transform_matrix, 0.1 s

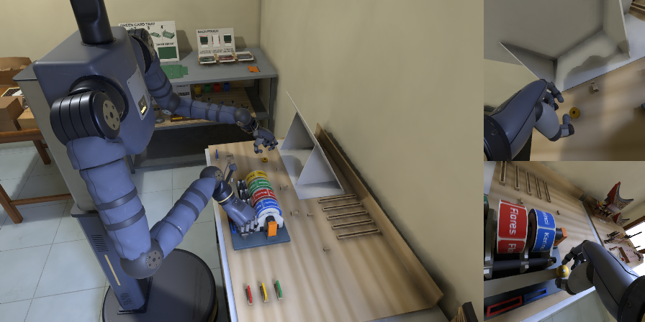R 398 -118 77, 0 0 -100, 86 -50 0, 18, tips 14 24 125, 16 70 125, 7 45 70, -10 41 62, -21 40 56. L 515 314 68, 0 0 -100, -94 -34 0, 16, tips 17 -25 106, 17 -68 107, 6 -44 74, -10 -41 66, -21 -39 59. Base. Camera 358 -786 891, 4 78 -62, 100 -5 -1
right matrix: 0.504 0.863 0.002 0.398 0.863 -0.504 0.004 -0.118 0.004 0.000 -1.000 0.077; gripper: 0.018; thumb: 0.014 0.024 0.125; index: 0.016 0.070 0.125; middle: 0.007 0.045 0.070; ring: -0.010 0.041 0.062; little: -0.021 0.040 0.056
left matrix: 0.338 -0.941 -0.003 0.515 -0.941 -0.338 -0.002 0.314 0.001 0.003 -1.000 0.068; gripper: 0.016; thumb: 0.017 -0.025 0.106; index: 0.017 -0.068 0.107; middle: 0.006 -0.044 0.074; ring: -0.010 -0.041 0.066; little: -0.021 -0.039 0.059
base: 0.000 0.000 0.000

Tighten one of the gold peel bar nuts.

right matrix: 0.505 0.863 0.002 0.398 0.863 -0.505 0.004 -0.118 0.004 0.000 -1.000 0.077; gripper: 0.012; thumb: -0.001 0.029 0.125; index: 0.030 0.064 0.125; middle: 0.007 0.045 0.069; ring: -0.010 0.041 0.061
left index: 0.017 -0.068 0.108; middle: 0.006 -0.044 0.073
